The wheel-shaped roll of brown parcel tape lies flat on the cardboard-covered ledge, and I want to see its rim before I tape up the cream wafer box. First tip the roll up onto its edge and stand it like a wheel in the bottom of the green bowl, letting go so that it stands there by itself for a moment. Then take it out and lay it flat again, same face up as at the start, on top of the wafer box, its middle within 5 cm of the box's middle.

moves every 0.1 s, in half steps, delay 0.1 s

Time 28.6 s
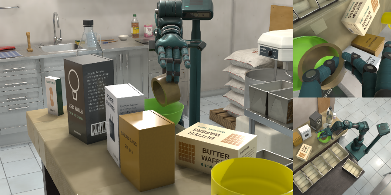C516 R514572558499571430495430429003t500487644i535588641m512507646r488510646l465586641

R510474450485538460500
R513480450486538459500
R513486447486538459500l500497502
R513490447486536459500
R514494446488536458500
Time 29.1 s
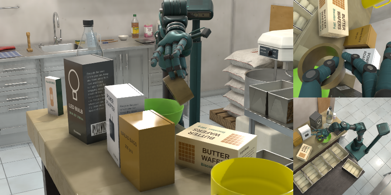C516 R518567543498563422445434448003t500487644i535589640m512507646r488510646l465581644

R516500445488534458500l500500499
R516506442487534456500
R516508445487534456500
R517514443488534455500l500497501
R517518443488532455500
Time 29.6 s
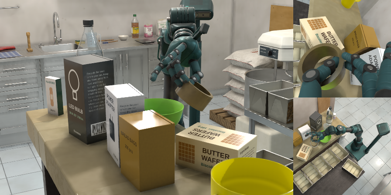C516 R522569528496555417411461478003t500487644i535589640m512507646r488510646l465580644

R516524442488532455500
R515528443487532456500
R517530446486530459500
R515530453489526465500
R512528461491522471500
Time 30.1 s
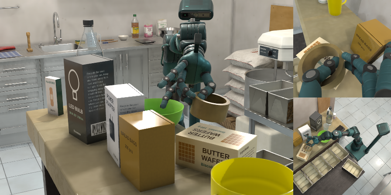C516 R526575514493548413400495506003t500488644i535589640m512507646r488510646l465578645

R508524469492518475500
R505518478493512482500
R504516483495508488500
hold
hold
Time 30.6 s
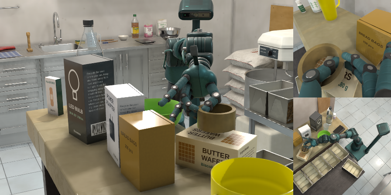C516 R528581507489545411403513518003t500488644i535589640m512507646r488510646l465578645

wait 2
R500500500
R500504500
R500506500
R500506500501502502500
R501508502
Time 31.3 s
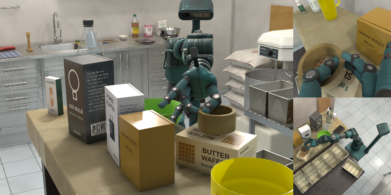C516 R527582507489545411403512519003t500488644i535589640m512507646r488510646l465578645

R501508502501500502500
R500506500
R500508500501500502500
R500510500
R500510500
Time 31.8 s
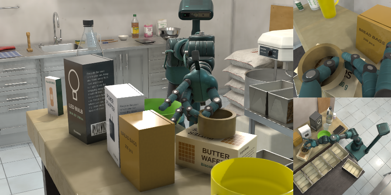C516 R528584507488546412402511519003t500488644i535589640m512507646r488510646l465578645

R500508500
R500508500
R500510500
R500498500
hold
